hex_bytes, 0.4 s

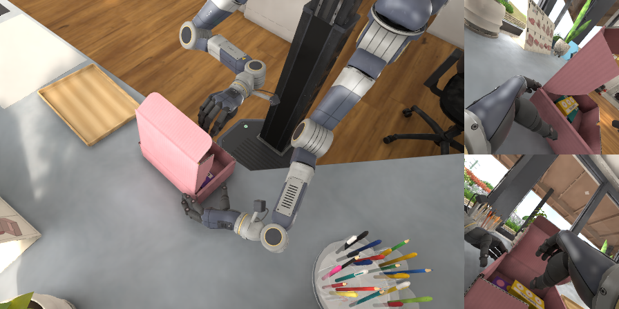R 18 645 453, -46 62 -64, -35 -78 -51, 47, tips 9 -2 124, 22 60 126, 2 60 127, -14 59 123, -27 60 109. L 6 751 317, -36 34 87, 92 0 38, 96, tips 15 12 123, 21 -104 125, 4 -106 125, -12 -107 122, -28 -104 102. Base. Camera 1554, 10 86 51, 99 -11 0

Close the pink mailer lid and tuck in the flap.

7D7A38624A5177A8B888981A85A7F37F585C7F180B8517F380985C7F68008617F6800800800800800800000800800800800800800800800800800800800800800800800800800
